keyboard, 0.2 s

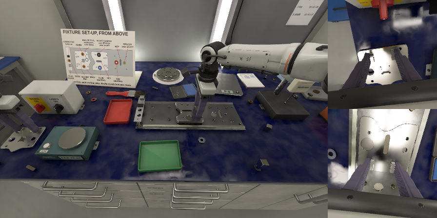R 155 442 429, 0 100 0, 1 0 100, 57. L -574 461 333, 0 100 0, 100 0 4, 58. Base. Head 0 46. Camera 487, 0 71 70, 100 0 0

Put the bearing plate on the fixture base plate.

R> z19 L> x10
